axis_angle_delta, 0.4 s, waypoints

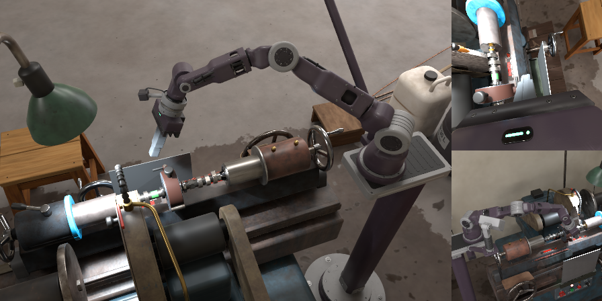R 675 -265 969, 43 10 -90, 4 -99 -9, 0. Camera 754 558 1928, -22 -61 -77, -94 33 0

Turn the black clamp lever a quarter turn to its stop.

position: -2.6 -0.7 4.7; rotation: 0.75 -0.31 0.58 0.8; gripper: 2.8
